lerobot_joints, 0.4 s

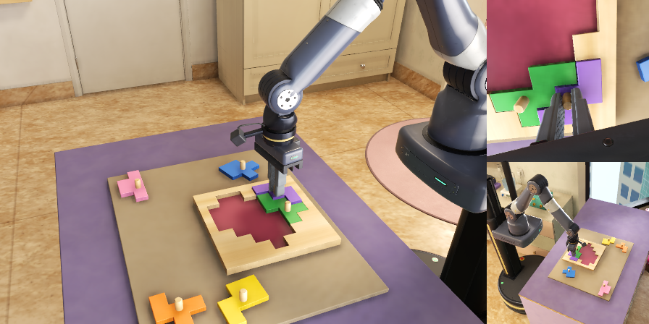R joints 3 47 88 0 45 -13, 519 -22 44, -1 0 -100, 16 -99 -1, 12. Torso joints 505. Base. Camera 868 702 621, -30 -79 -54, -94 35 0
{"j1.pos": 2.9, "j2.pos": 47.3, "j3.pos": 88.3, "j4.pos": 0.4, "j5.pos": 44.8, "j6.pos": -12.7, "grip.pos": 10, "t1.pos": 505.0, "forward.pos": 0.0, "left.pos": 0.0, "turn_left.pos": 0.0}

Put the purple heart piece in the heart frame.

{"j1.pos": 3.0, "j2.pos": 47.9, "j3.pos": 88.4, "j4.pos": 0.4, "j5.pos": 44.1, "j6.pos": -12.7, "grip.pos": 0, "t1.pos": 505.0, "forward.pos": 0.0, "left.pos": 0.1, "turn_left.pos": 0.0}
